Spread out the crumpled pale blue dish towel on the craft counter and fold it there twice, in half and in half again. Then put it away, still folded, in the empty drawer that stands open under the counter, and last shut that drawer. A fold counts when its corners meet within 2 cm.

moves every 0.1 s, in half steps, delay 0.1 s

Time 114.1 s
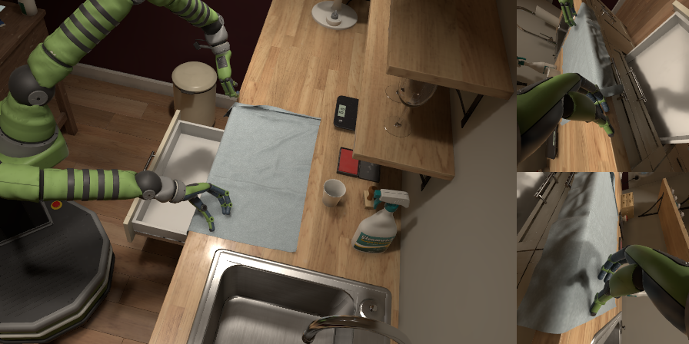C552 R499797430561570462558494581052t515507646i523574644m506575644e361736412 L507797574543589516492486599030t515481647i523436643m506436643e431682541

L495454538
L498444528
L500448518
L498464512
L497480506
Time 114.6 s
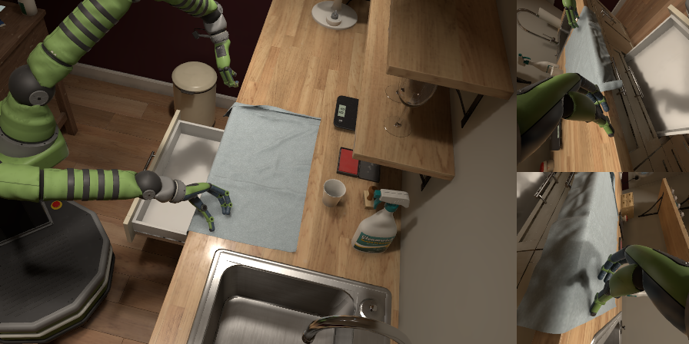C552 R499797430561570462558494581052t515507646i523574644m506575644e361736412 L506790581543589516492486599030t515481647i523436643m506436643e429681543

hold
hold
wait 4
Ri501499501
L501498496
L508496485500500502500
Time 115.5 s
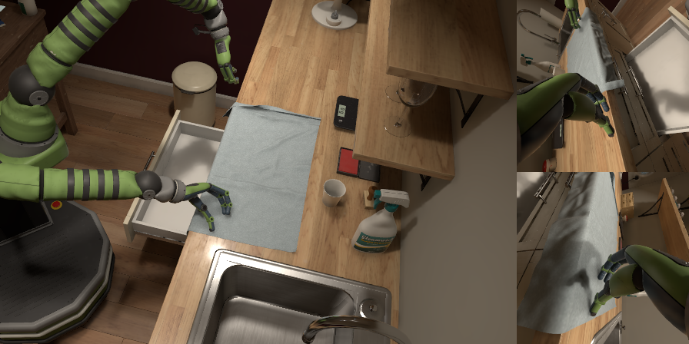C552 R499797431561570462558494581052t515507646i523574644m506575644e361736412 L506787582543589516492486599030t515481647i523436643m506436643e428680542

L522494467501498504500
Ri500499500 L540492441503498508500
L557490419507496511500
Ri500499499 L567488404507496511500
L571488400509496511500
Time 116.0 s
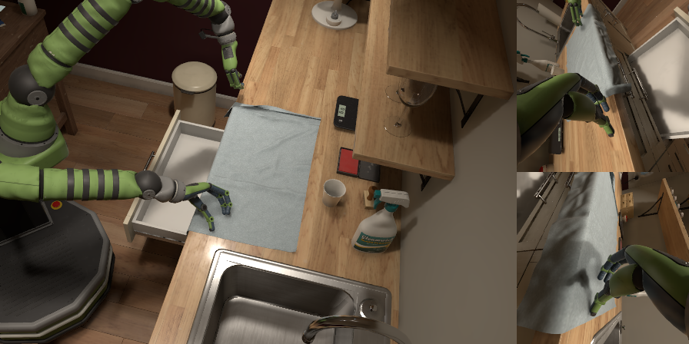C552 R499797431561570462558494581052t515507646i523574644m506575644e361736412 L512787573539590518492484598030t515481647i523436643m506436643e430679539

L575492405506496513500
L580500412508496513500
Ri500499500 L584512424508496513500
L587522437508496513500e566566458
L576532455507496511500
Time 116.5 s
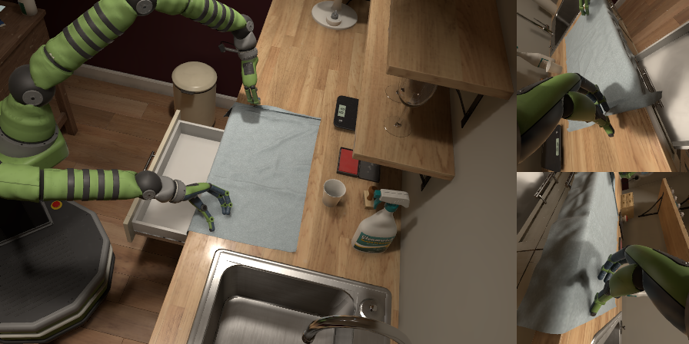C552 R499797430561570462558494581052t515507646i523574644m506575644e361736412 L527787556530592524491477597030t515481647i523436643m506436643e437682530

Ri501500500 L560536472505498509500
L533534492
L508530513
L486518526
L474510533
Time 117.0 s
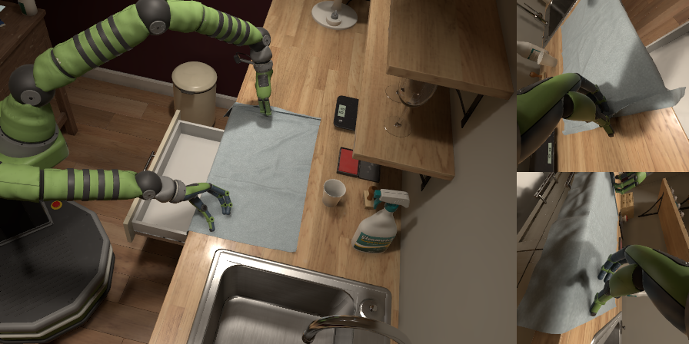C552 R499797430561570462558494581052t515507646i523574643m506575644e361736412 L536794552525593527491474596030t515481647i523436643m506436643e446693526

L466500532
L458498527
L455498522
L451498520
L450496516
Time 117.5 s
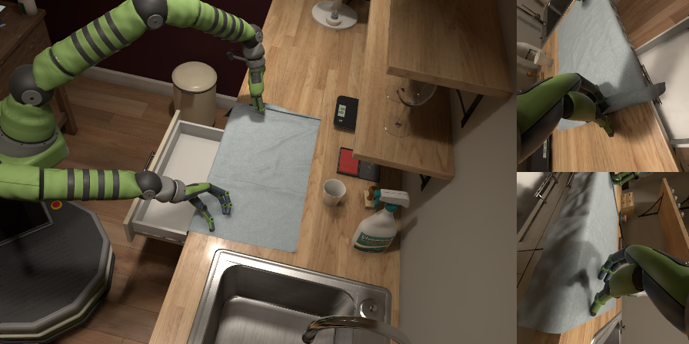C552 R499797430561570462558494581052t515507646i523574643m506575644e361736412 L530795558525593527491474596030t515481647i523436643m506436643e444691528

L450498514
L450498514
Ri500500501 L448498513
L448498513
L450496512
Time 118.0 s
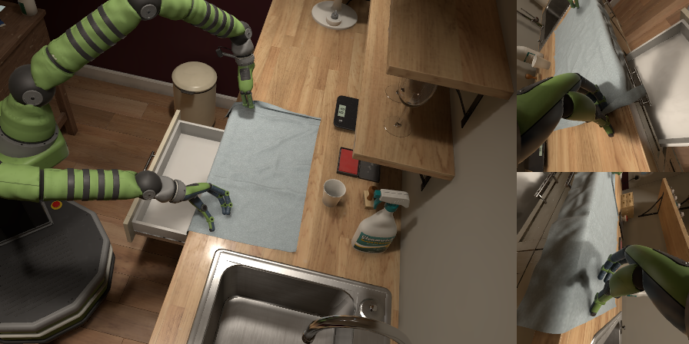C552 R499797430561570462558494581052t515507646i523574644m506575644e361736412 L521795561526593527491474596030t515481647i523436643m506436643e439685530

L456498510
L465498508
L475498505
hold
hold
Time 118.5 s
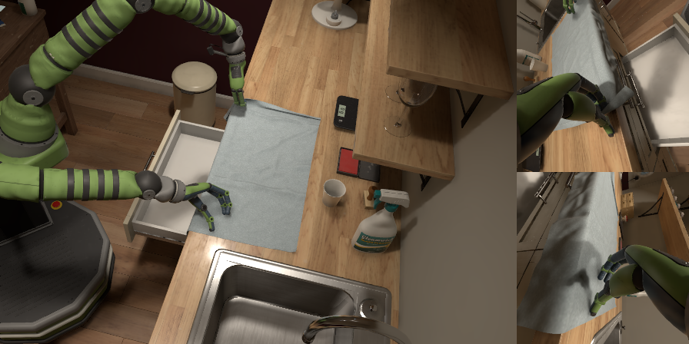C552 R499797430561570462558494582052t515507646i523574644m506575644e361736412 L514795562526593527491474596030t515481647i523436643m506436643e436681531

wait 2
Ri501500500 L498504500497500496500
L498508500495502493500
L496508501495502493500
L498504502
L504500501
